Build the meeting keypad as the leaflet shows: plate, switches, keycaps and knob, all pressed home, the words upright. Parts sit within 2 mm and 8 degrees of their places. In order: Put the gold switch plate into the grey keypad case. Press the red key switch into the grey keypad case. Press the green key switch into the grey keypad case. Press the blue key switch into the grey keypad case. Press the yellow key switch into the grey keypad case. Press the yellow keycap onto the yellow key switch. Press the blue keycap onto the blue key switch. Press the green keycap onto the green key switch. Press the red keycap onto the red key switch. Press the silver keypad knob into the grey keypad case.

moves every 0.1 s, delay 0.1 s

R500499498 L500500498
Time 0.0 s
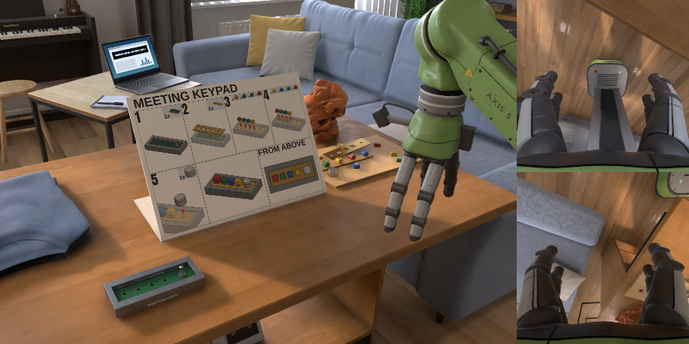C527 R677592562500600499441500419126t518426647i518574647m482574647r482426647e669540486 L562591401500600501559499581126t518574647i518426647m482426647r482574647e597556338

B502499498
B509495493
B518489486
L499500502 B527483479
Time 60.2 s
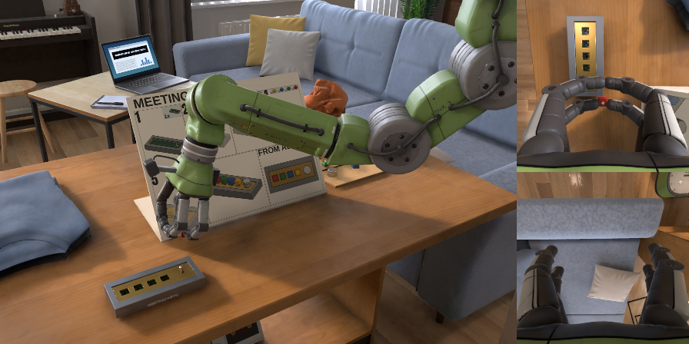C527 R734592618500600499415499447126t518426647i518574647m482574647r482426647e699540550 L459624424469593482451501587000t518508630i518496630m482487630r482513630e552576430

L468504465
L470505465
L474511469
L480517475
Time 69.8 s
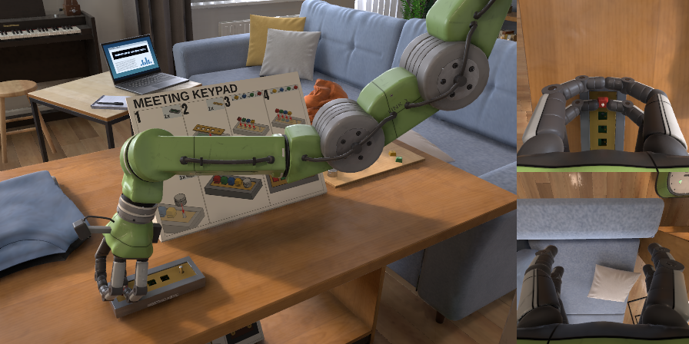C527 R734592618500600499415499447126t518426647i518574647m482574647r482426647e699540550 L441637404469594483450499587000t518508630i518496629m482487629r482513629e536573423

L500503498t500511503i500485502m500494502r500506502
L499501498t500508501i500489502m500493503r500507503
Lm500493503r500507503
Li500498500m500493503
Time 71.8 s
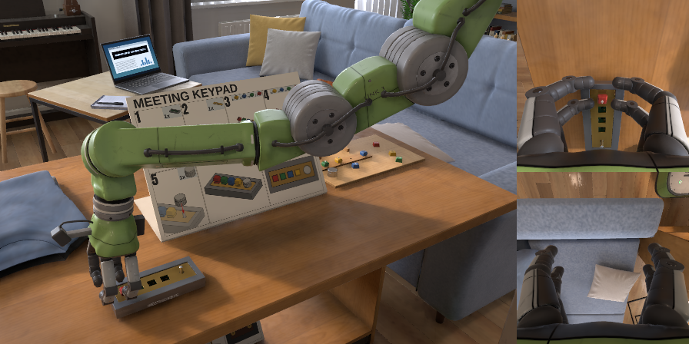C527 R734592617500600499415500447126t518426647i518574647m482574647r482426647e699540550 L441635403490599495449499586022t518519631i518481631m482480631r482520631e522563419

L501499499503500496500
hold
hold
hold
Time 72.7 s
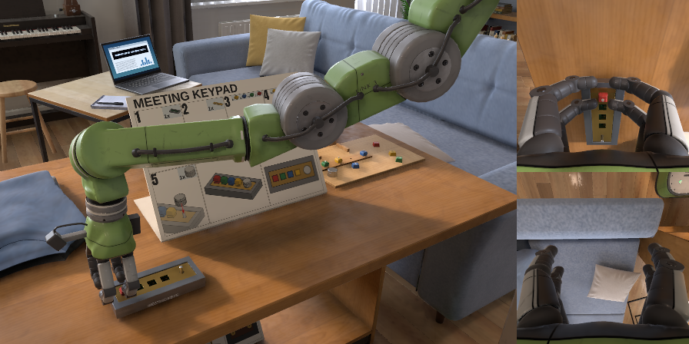C527 R734592617500600499415500447126t518426647i518574647m482574647r482426647e699540550 L441635403493600497449499586012t518514631i518486631m482486631r482514631e520561418

L500500499t500497500i500505500r500496500
Lt500497500i500503500r500497500
Lt500499499i500503499m500504498r500497499
Lt500497498i500506497m500507496r500494497
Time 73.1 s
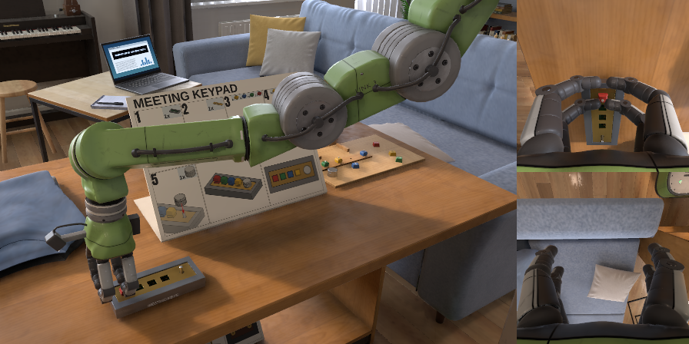C527 R734592617500600499415500447126t518426647i518574647m482574647r482426647e699540550 L441635403493600497449499586005t518511631i518490631m482490631r482510631e520561418

Lt500500499i500501499m500501499r500499499
L500501499t500499501i500499501m500498501r500501501
hold
L500501500i500498501
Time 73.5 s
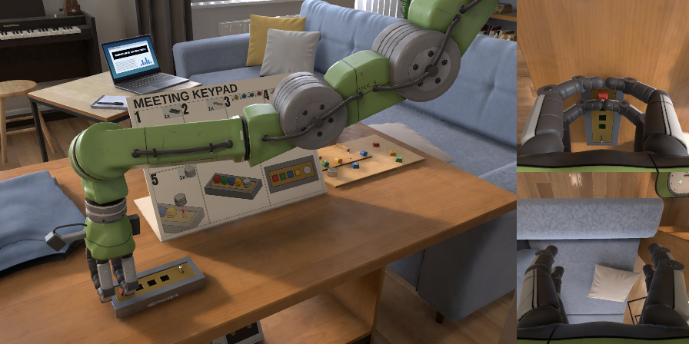C527 R734592617500600499415500447126t518426647i518574647m482574647r482426647e699540550 L441636403493600497449499586003t518510631i518491630m482491630r482509630e520561418

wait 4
L501500499
hold
L501500499
hold
hold
L500502499
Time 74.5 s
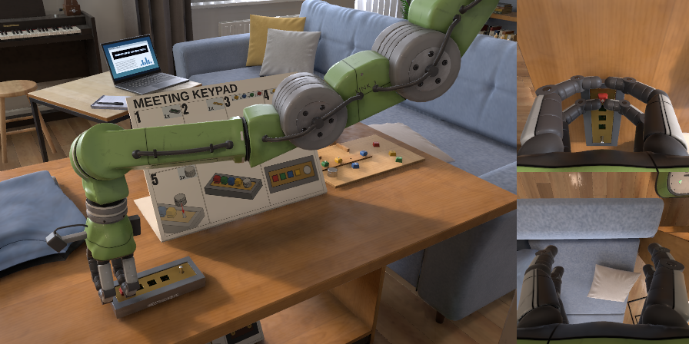C527 R734592617500600499415500447126t518426647i518574647m482574647r482426647e699540550 L441636403493600497449499586003t518510631i518491631m482491631r482509631e520561418

L500504499
L500506499
L500507499
L501509499
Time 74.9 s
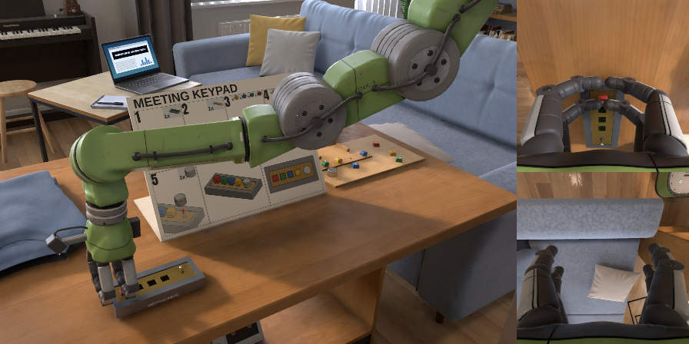C527 R734592618500600499415499447126t518426647i518574647m482574647r482426647e699540550 L441637403493600497449499586003t518510631i518491631m482491630r482509630e519561418

L501509499r500501501
L501509499
L501510499m500500502r500501502
L501511499
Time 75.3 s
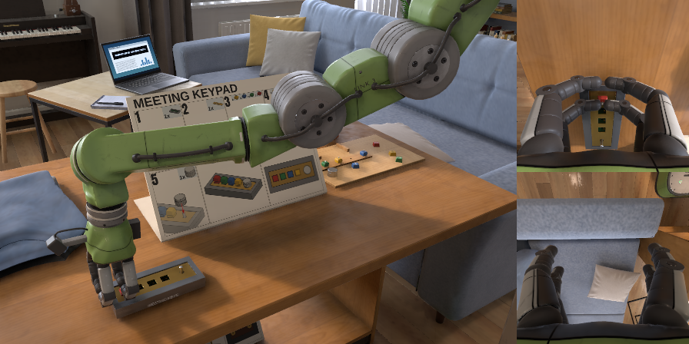C527 R734592618500600499415499447126t518426647i518574647m482574647r482426647e699540550 L441637403493600498449499586003t518510631i518491631m482491629r482509629e518560418

Lm500499503r500501503
L501511499m500499504
Lr500502504
hold
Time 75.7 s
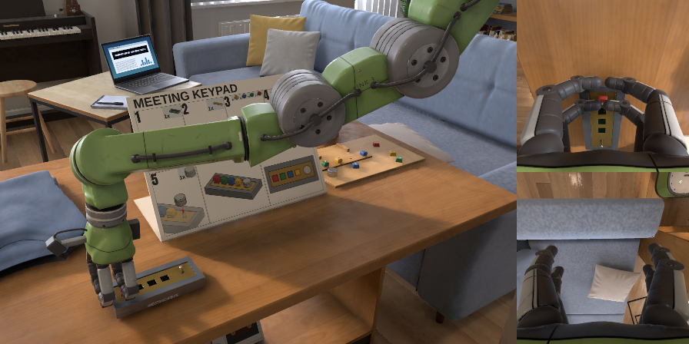C527 R734592618500600499415499447126t518426647i518574647m482574647r482426647e699540550 L441638403493600498449499586003t518510631i518491631m482491629r482509629e518560418

Lm500499505r500502505
hold
L499502499m500499505
L501503499m500499505r500503505
L502502500499500500500m500498504
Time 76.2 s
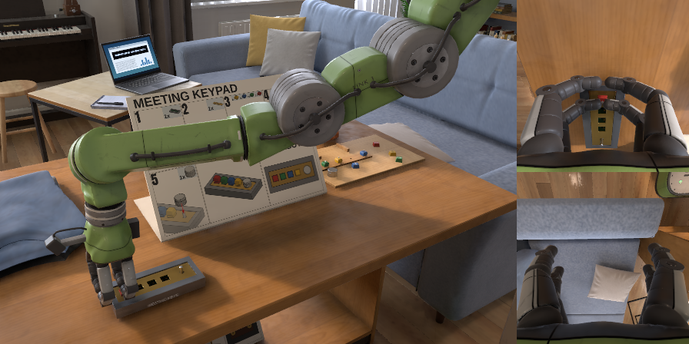C527 R734592618500600499415499447126t518426647i518574647m482574647r482426647e698540550 L441637403494600498449499586003t518510631i518491631m482491631r482508631e518560418

L503498501
L503494501
L502490500m500498501r500503501
L501490499m500500498r500499498
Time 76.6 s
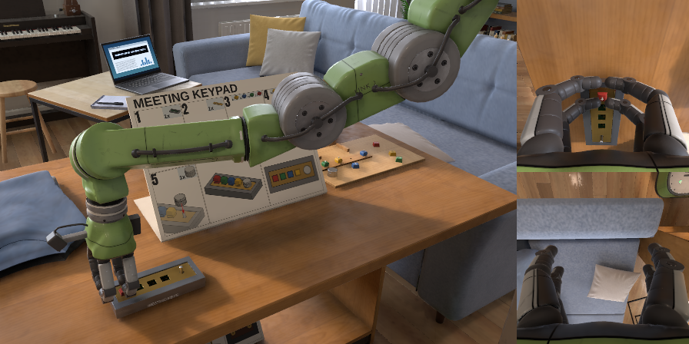C527 R734592617500600499415500447126t518426647i518574647m482574647r482426647e699540550 L441635404494600497449499586003t518510631i518491631m482489634r482511634e520561419

L501494499m500501497r500498497
Lm500501497r500498497
hold
hold
hold
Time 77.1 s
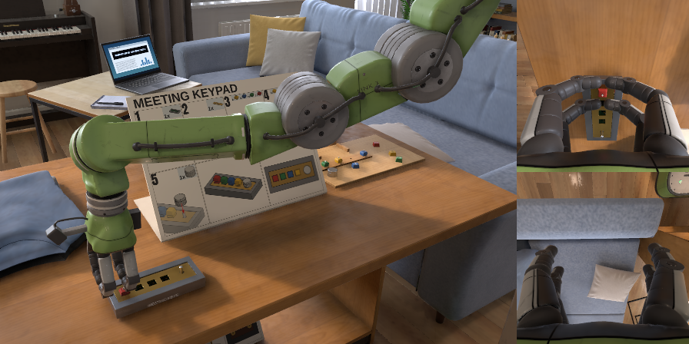C527 R734592617500600499415500447126t518426647i518574647m482574647r482426647e699540550 L442633404494600497449500586003t518510631i518491631m482491631r482509631e520561419

L504493504500500501500t500503500i500497500m500497500r500503500
L509486510t500508500i500492500m500492500r500508500
L514480518499500502500t500511500i500489500m500489500r500511500
L518477523499500502500
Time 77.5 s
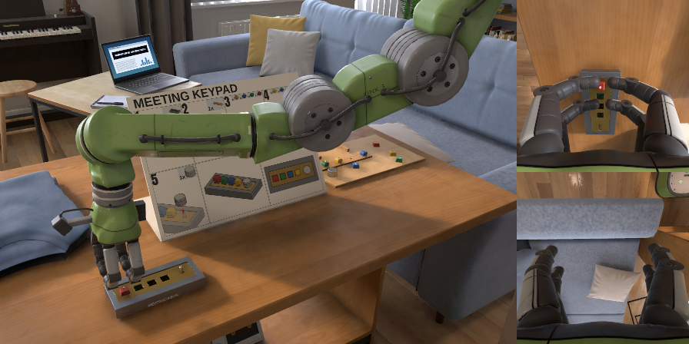C527 R734592617500600499415500447126t518426647i518574647m482574647r482426647e699540550 L444628408492600496449499586016t518517631i518484630m482484631r482515631e526563421

L524480528498500502500
L528486531498500502500
L532495532499500502500
L533501531499500502500
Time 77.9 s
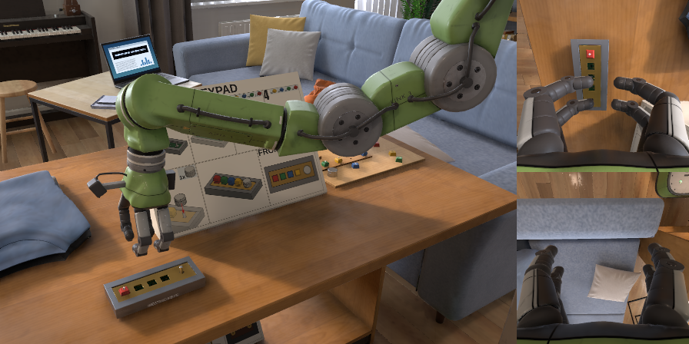C527 R734592618500600499415500447126t518426647i518574647m482574647r482426647e699540550 L455622421487599494449499586026t518521631i518479631m482479631r482521631e539569427

L535503531499500501500
L537502532499500501500
L538502531499500501500
L539502530499500502500
